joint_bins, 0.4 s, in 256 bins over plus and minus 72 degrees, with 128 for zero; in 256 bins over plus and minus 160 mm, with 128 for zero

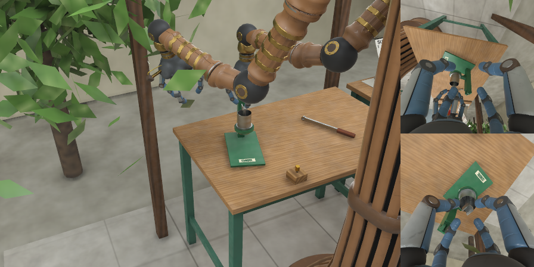R joints -78 41 79 80 -40 -89 -60, 596 97 1039, 0 0 -100, 45 89 0, 56, tips 0 -38 179, 38 0 179, 0 38 179, -38 0 179. L joints 20 22 -4 87 21 -112 -142, 670 338 1118, 2 -33 -95, 67 71 -23, 80, tips 0 50 179, 50 -1 179, 0 -50 179, -50 0 179. Torso joints 713. Base. Camera -641 1019 1854, 74 -41 -54, -51 -86 -4

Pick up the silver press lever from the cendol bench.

126 129 128 133 127 124 126 73 128 128 128 128 128 128 128 128 128 128 128 128 128 128 128 128 128 128 128 105 128 128 128 128 128 128 128 128 128 128 128 128 128 128 128 128
